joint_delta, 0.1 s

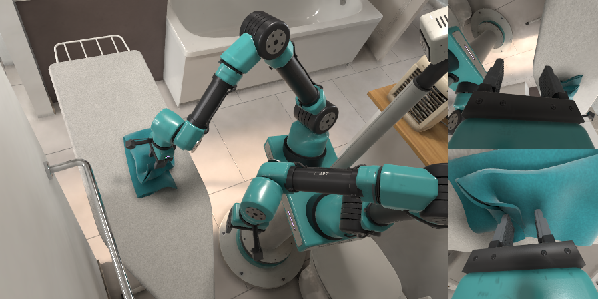R joints -16 39 108 -36 34 32, 637 -126 921, 14 4 -99, 22 -97 0, 40. L joints -21 11 128 -25 51 111, 443 198 1055, 0 0 -100, 96 -29 0, 66. Camera 737 456 1939, -28 -48 -83, -96 22 19

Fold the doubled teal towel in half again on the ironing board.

R504510508480488518499 L500500499500500500500
